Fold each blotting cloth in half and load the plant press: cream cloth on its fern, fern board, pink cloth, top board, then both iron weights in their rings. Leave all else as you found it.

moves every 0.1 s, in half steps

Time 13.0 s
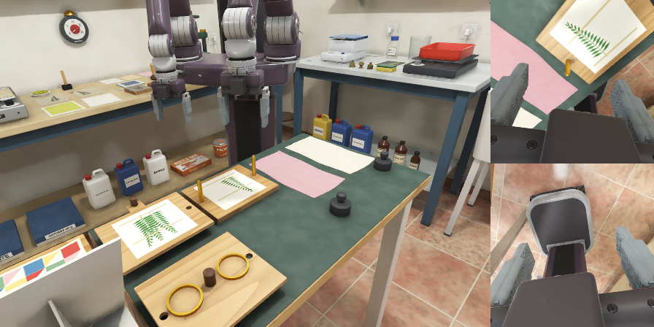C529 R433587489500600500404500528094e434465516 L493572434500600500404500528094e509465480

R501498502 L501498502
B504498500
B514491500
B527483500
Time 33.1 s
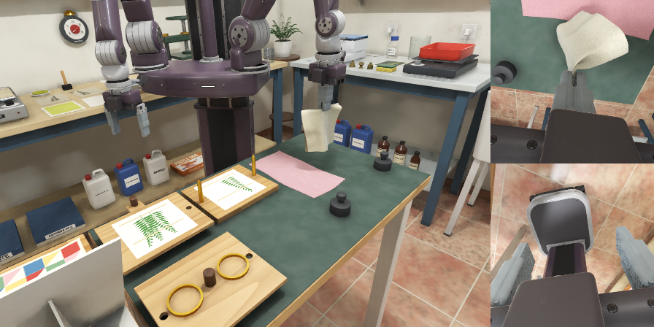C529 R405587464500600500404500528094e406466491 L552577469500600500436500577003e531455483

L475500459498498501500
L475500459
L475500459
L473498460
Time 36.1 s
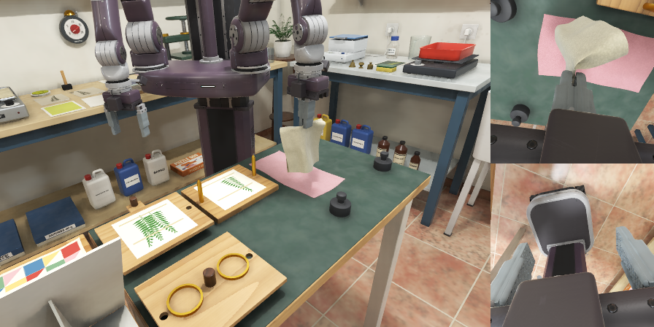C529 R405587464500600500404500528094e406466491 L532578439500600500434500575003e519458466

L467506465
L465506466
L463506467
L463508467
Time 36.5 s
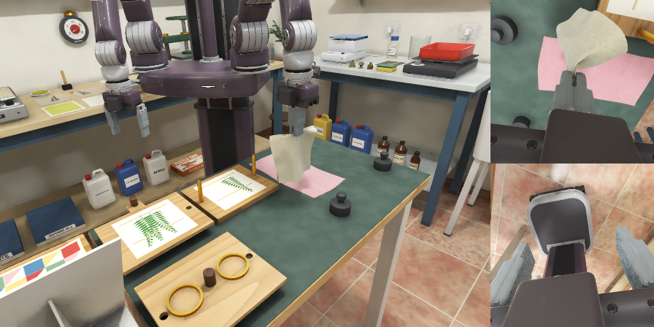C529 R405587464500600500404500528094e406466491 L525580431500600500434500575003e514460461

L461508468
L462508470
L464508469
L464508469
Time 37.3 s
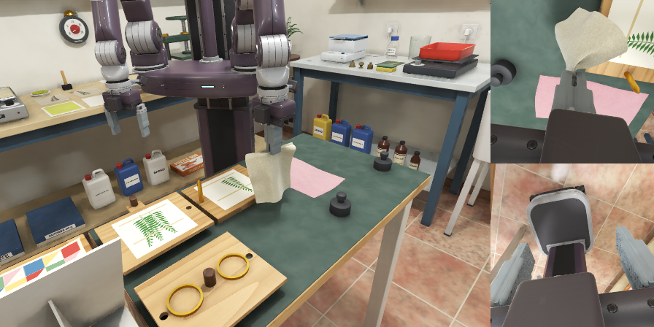C529 R405587464500600500404500528094e406466492 L509585417500600500434500575003e505467451

L464514474
L466514477
L470512482
L478508487
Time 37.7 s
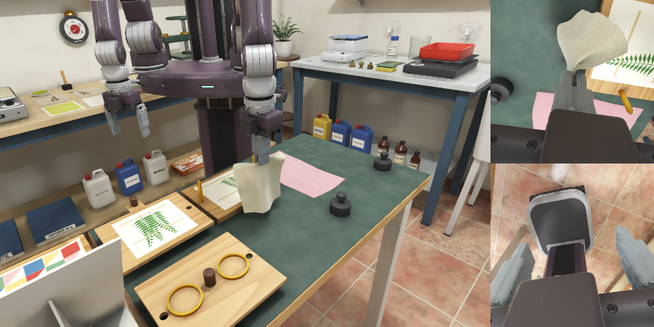C529 R405587464500600500404500528094e406466492 L502589411500600500434500575003e501471446

L484506490
L491502496
hold
hold
hold
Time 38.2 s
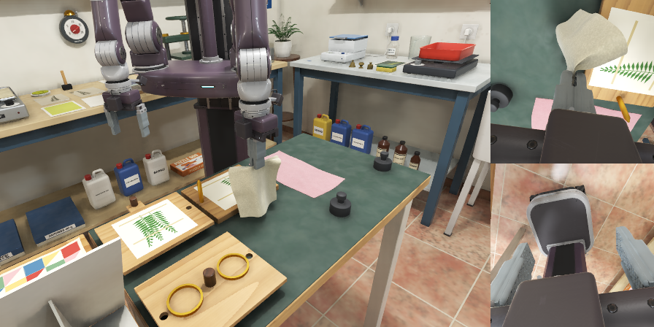C529 R405587464500600500404500528094e406466492 L500590410500600499434500575003e499472445

hold
hold
L496500506
L494502510499498498500
L489504517495498496500
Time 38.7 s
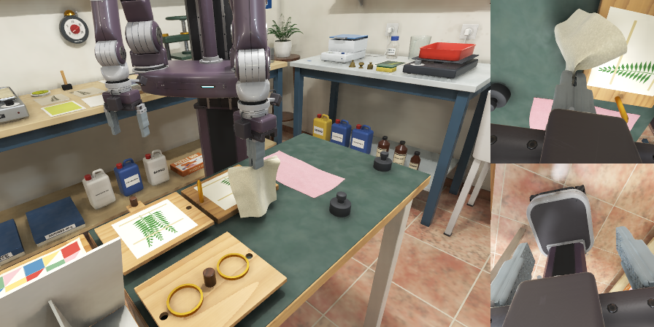C529 R405587464500600500404500528094e406466492 L499591411501600499434502575003e499472445

L485504523493500495500
L483504524493500495500
L481506525495500494500
L483508524494500492500
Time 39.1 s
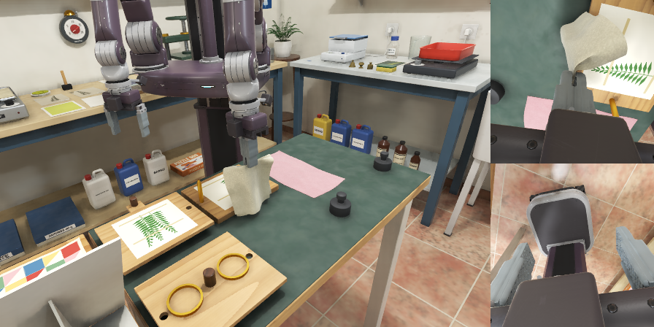C529 R405587464500600500404500528094e406466492 L495592416506600494434508575003e495471447

L484510522492500493500
L483510520491500491500
L482510523491500491500
L482510523489500492500
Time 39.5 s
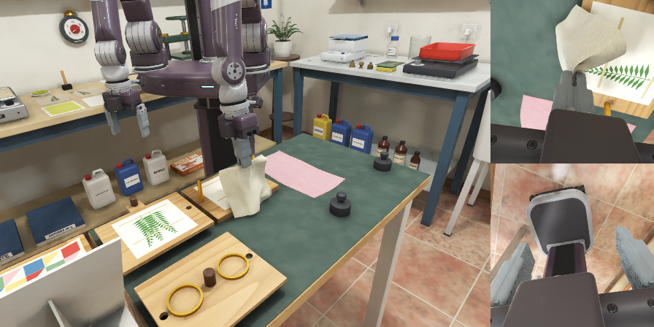C529 R405587464500600500404500528094e406466492 L492595420512599487435517574003e489471448

L484512522489500492500
L486512521488498490500
L486514521488498490500
L486514521491500491500
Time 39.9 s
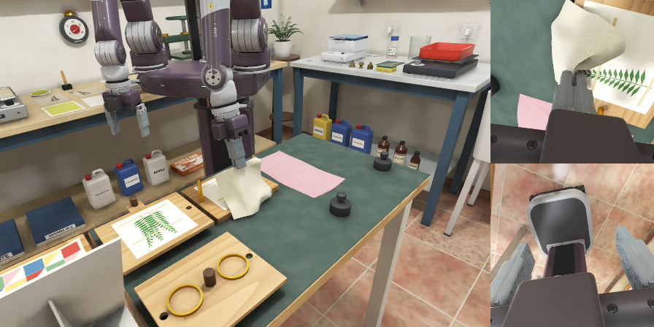C529 R405587464500600500404500528094e406466491 L488598424519596479436528572003e484475455

L486512521491500491500
L485512519488500490500
Re499500498 L485514519488500490500e478526532
L485514519491500491500
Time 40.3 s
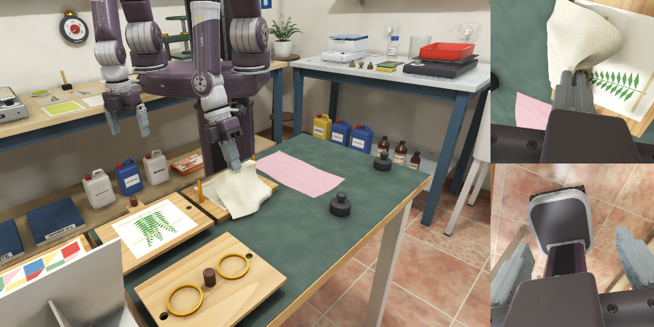C529 R405587464500600500404500528094e406466491 L485601427525592472439538569003e479480461

L487514518491500491500
L487512518489500492500
L488512520489500492500
L487512518489502492500
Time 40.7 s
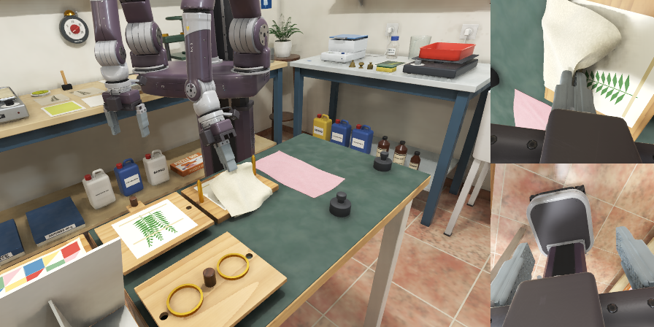C529 R405587464500600500404500528094e406466491 L482604431531588465441547566003e473485465

L485512519491500491500
L487510518492500493500
L490510516493500495500
L493508513494500496500
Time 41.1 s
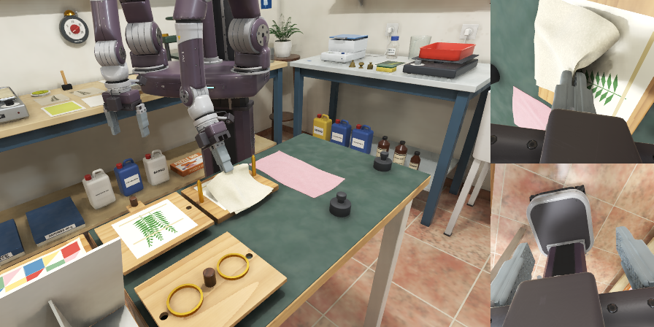C529 R405587464500600500404500528094e406466491 L479607434536584460444554563003e467490468

L496504509496500497500
L497502504
L499500503
hold
hold
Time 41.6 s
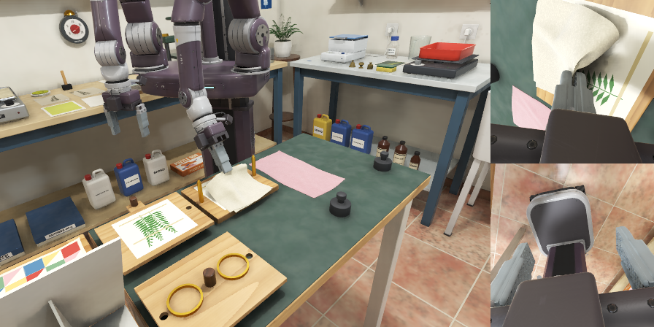C529 R405587464500600500404500528094e406466491 L479607435537583459444555562003e466491469

hold
hold
L497500504497500499500
L492504506496500497500
L489506510495500496500
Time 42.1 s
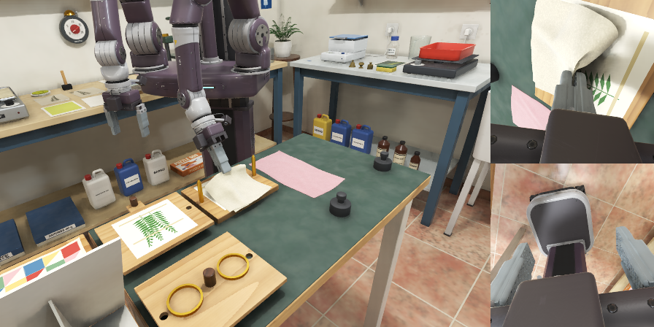C529 R405587464500600500404500528094e406466491 L478608436538582457445557561003e464492470

L486508512493502495500
L484510513492502493500
L485510514492500493500
L487510514493500495500
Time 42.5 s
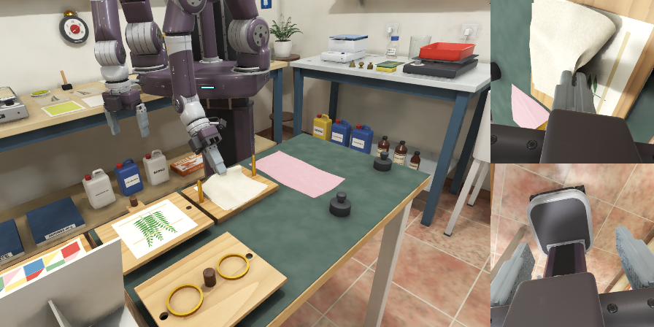C529 R405587464500600500404500528094e406466491 L474610438542578453449563558003e459497472

L488512513493500495500
L488512513495500494500
L488512513495500494500
L490512512493502495500
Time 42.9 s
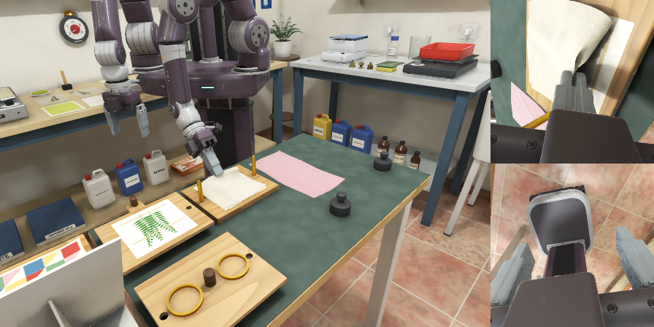C529 R405587464500600500404500528094e406466491 L472613441545573449452568555003e453502475

L492510511494502496500
L496506509496500497500
L496504506496500497500
L497502504
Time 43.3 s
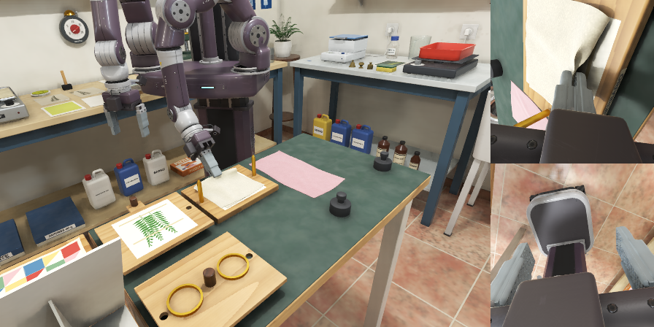C529 R405587464500600500404500528094e406466491 L470615442547570446454571553003e450506477

L501500502500500500500
hold
hold
hold
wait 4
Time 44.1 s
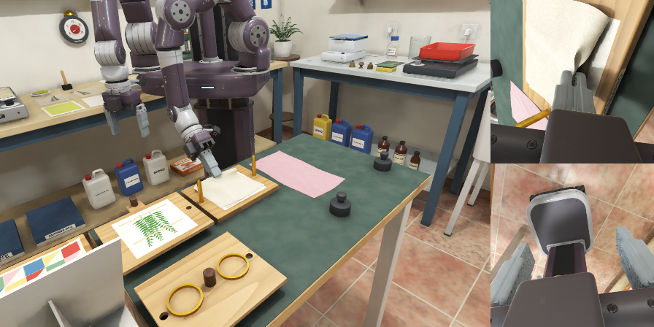C529 R405587464500600500404500528094e406466491 L470615442547571447454571553003e450506477

L503498501500500500506
L503498501500500500512
L501498502
L499498503500500500504
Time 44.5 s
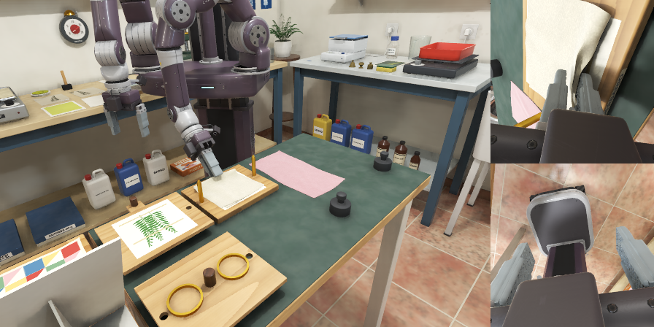C529 R405587464500600500404500528094e406466491 L470615442547571447454571553019e450506477

hold
L501498502
L499494503
L498492505
L497490508
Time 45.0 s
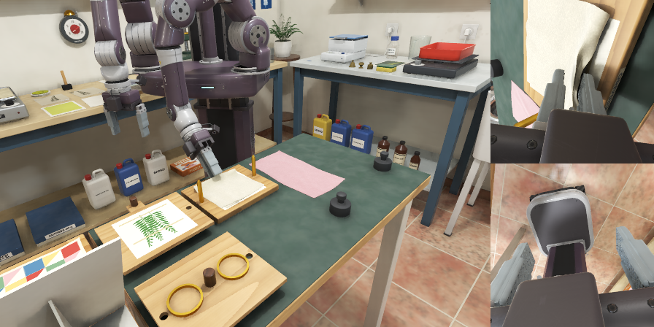C529 R405587464500600500404500528094e406466491 L470614442547571447454571553019e450505478

L496486509
L492484511
L490484512
L491484514
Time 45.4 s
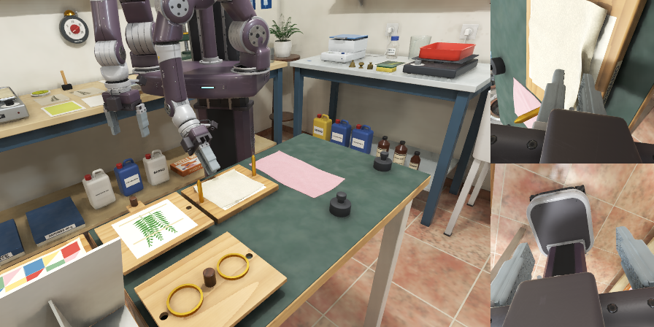C529 R405587464500600500404500528094e406466491 L468611444547571447454571553019e449502480

L489482514500500500505
L486478516504500503500
L485476519508500507507
L485474519510498511500
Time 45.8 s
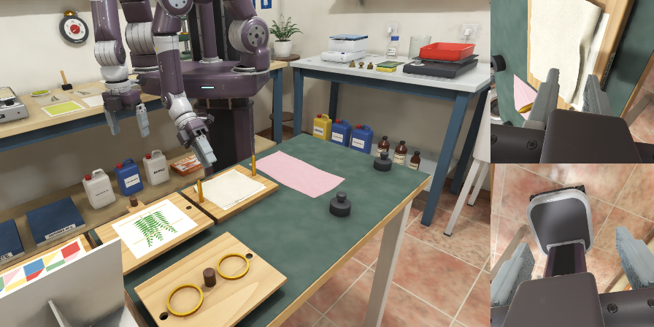C529 R405587464500600500404500528094e406466491 L465607448545573449452568555030e450496483

L489474517513498512500
L494484510
L497494504504500503500
hold
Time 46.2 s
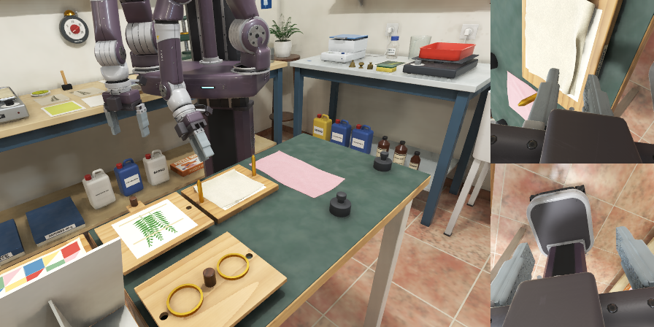C529 R405587464500600500404500528094e406466491 L463604450541578453448562559030e452491484

hold
L492496493505500504500
L480490483509500509505
L465486471515500512500
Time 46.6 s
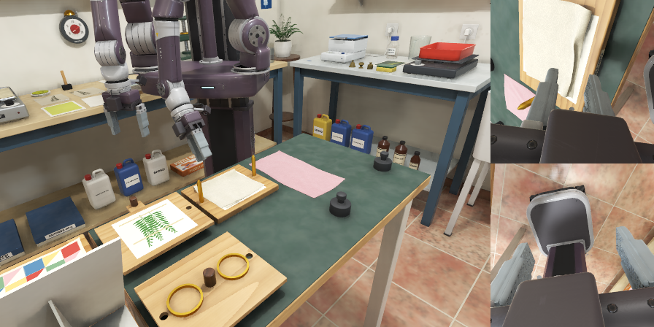C529 R405587464500600500404500528094e406466491 L461603448538581456446558561035e453489482

L453484461520500517503
L447488458523500519500
L445492459524500521500
L443494459522500520500
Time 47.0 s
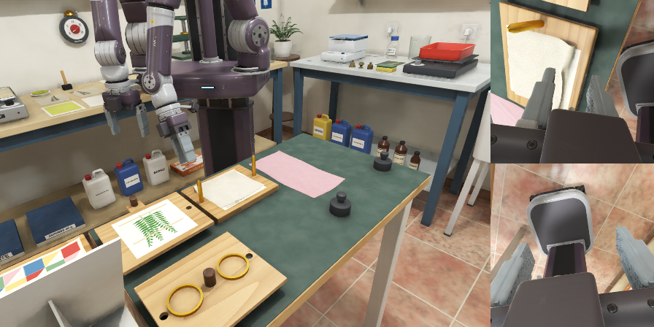C529 R405587464500600500404500528094e406466491 L450600439527592471440539569038e455483473

L444498457519500519506
L446502456518500518500
L445504454517500516500
L445504454514500515500
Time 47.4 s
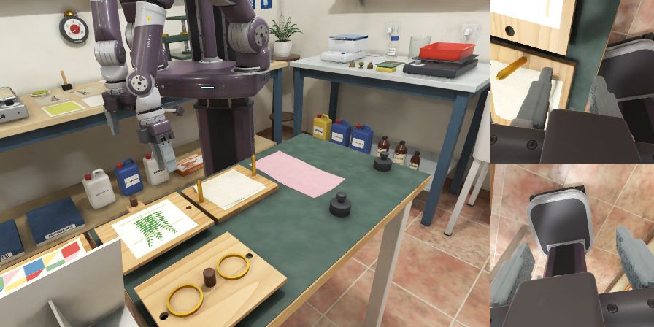C529 R405587464500600500404500528094e406466491 L438601429515598485435521573044e454484463

L442506453514500515500
L444506452514500515500
L449508452514502515500
L457516459511502512500
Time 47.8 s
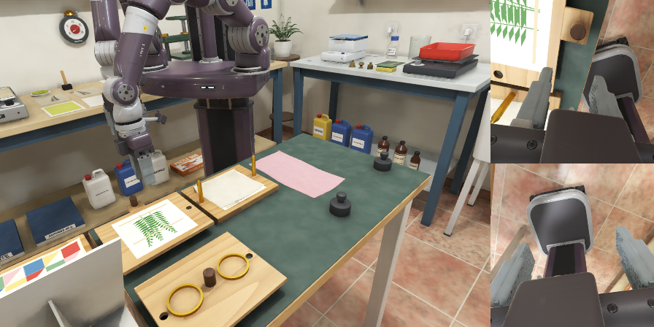C529 R405587464500600500404500528094e406466491 L425602419504600496434506575044e452492454

L465522466506500508500
L475520477505500504500
L482512487
L493506495
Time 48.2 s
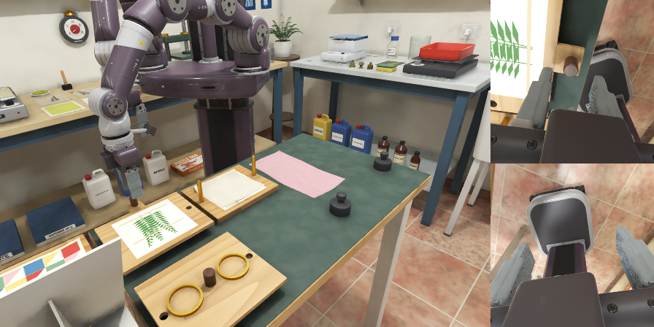C529 R405587464500600500404500528094e406466491 L419607413501600500434500575044e451500450

hold
hold
hold
L501504502
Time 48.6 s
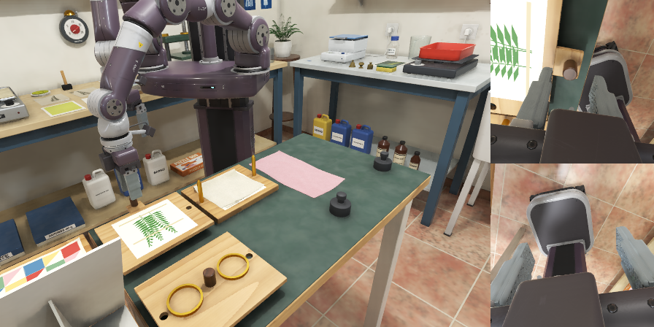C529 R405587464500600500404500528094e406466491 L419607412500600500434500575044e451501450

L500512500500500500496
L500520500
L500524500
L500526500498500501500
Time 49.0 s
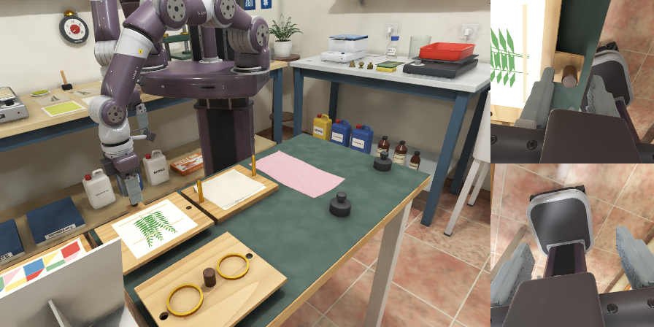C529 R405587464500600500404500528094e406466491 L419611412501600500434500575040e450504449

L502522499498500501496
L503518501
L501510502
L501504502
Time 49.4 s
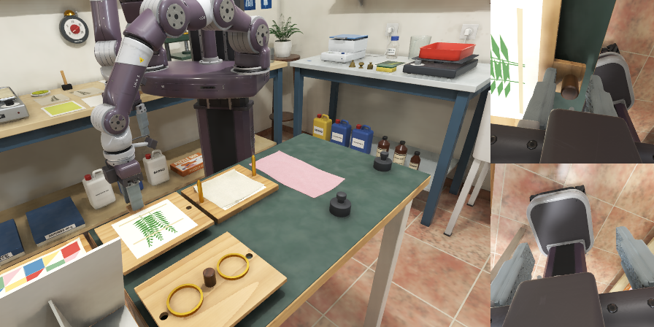C529 R405587464500600500404500528094e406466491 L418615412500600500434500575036e449508448

hold
hold
L501498502501500502488
hold
hold
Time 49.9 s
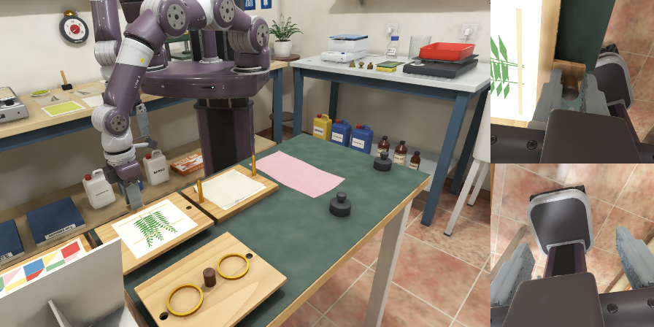C529 R405587464500600500404500528094e406466491 L418616412500600500434500575024e450508448

hold
L501498502500500500490
hold
hold
